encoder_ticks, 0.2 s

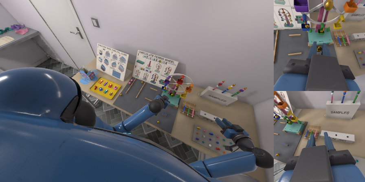R joints 47 -1 120 51 -88 -53, 480 -392 219, 80 28 -53, 33 -94 0, 33. L joints -37 -3 122 -17 -69 18, 499 -22 193, 75 -23 -62, -30 -96 -1, 20. Torso joints 710. Base. Camera 93 31 823, 49 24 -84, 44 -90 0
2586,2041,3419,2630,1042,1445,33,1630,2012,3435,1859,1258,2252,20,710,0,0,2048

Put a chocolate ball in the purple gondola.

2585,2040,3419,2630,1042,1445,33,1653,2074,3438,1808,1199,2284,15,710,0,0,2048
